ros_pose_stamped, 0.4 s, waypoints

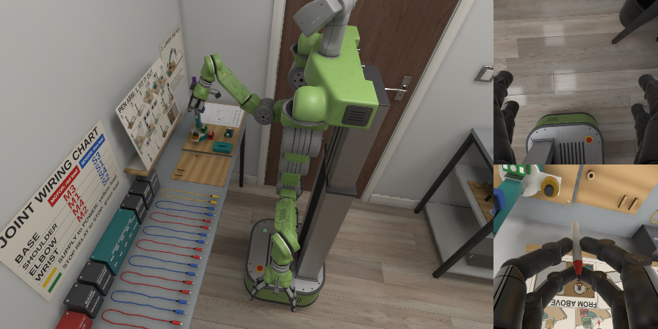R 565 -229 259, 40 10 -91, -25 97 0, 5, tips 18 -9 146, 18 12 146, -18 7 146, -18 -5 146. L 88 490 22, 3 34 -94, 100 -9 0, 126, tips 18 74 147, 18 -74 147, -18 -74 147, -18 74 147. Base. Camera 157 902 1082, 8 -70 -71, -99 -16 4
right_pose: {position: {x: 0.5654, y: -0.2286, z: 0.2590}, orientation: {x: -0.122, y: 0.969, z: 0.026, w: 0.211}}
right_gripper: {position: 0.0048}
right_thumb: {thumb_x: 0.0182, thumb_y: -0.0093, thumb_z: 0.1461}
right_index: {index_x: 0.0184, index_y: 0.0115, index_z: 0.1464}
right_middle: {middle_x: -0.0184, middle_y: 0.0071, middle_z: 0.1463}
right_ring: {ring_x: -0.0184, ring_y: -0.0051, ring_z: 0.1462}
left_pose: {position: {x: 0.0884, y: 0.4905, z: 0.0216}, orientation: {x: -0.727, y: -0.664, z: -0.128, w: 0.120}}
left_gripper: {position: 0.1261}
left_thumb: {thumb_x: 0.0184, thumb_y: 0.0740, thumb_z: 0.1466}
left_index: {index_x: 0.0184, index_y: -0.0741, index_z: 0.1465}
left_middle: {middle_x: -0.0184, middle_y: -0.0741, middle_z: 0.1465}
left_ring: {ring_x: -0.0184, ring_y: 0.0741, ring_z: 0.1465}
base: {forward: 0.0000, left: 0.0000, turn_left: 0.000}

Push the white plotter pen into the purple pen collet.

right_pose: {position: {x: 0.5733, y: -0.3071, z: 0.3726}, orientation: {x: -0.113, y: 0.966, z: 0.033, w: 0.228}}
right_gripper: {position: 0.0000}
right_thumb: {thumb_x: 0.0182, thumb_y: -0.0046, thumb_z: 0.1442}
right_index: {index_x: 0.0184, index_y: 0.0054, index_z: 0.1443}
right_middle: {middle_x: -0.0184, middle_y: 0.0017, middle_z: 0.1440}
right_ring: {ring_x: -0.0184, ring_y: 0.0009, ring_z: 0.1433}
left_pose: {position: {x: 0.0884, y: 0.4902, z: 0.0217}, orientation: {x: -0.727, y: -0.664, z: -0.128, w: 0.120}}
base: {forward: 0.0001, left: -0.0001, turn_left: 0.000}
